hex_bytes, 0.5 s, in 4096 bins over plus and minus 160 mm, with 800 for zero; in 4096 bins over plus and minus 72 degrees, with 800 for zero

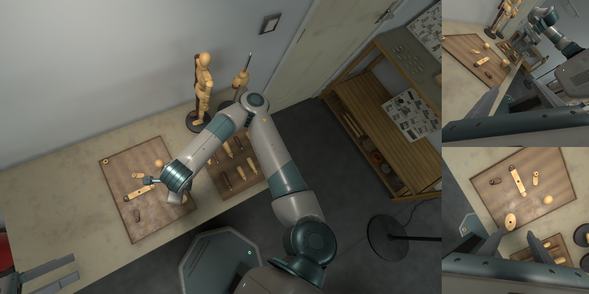R -40 850 139, -1 100 3, 12 -2 99, 66. L -335 794 -107, 83 39 40, 54 -76 -37, 94. Base. Camera 1028, 13 93 35, 99 -14 0

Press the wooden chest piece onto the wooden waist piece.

80D7899768067F07CC7C97FE803800800800800445800800800
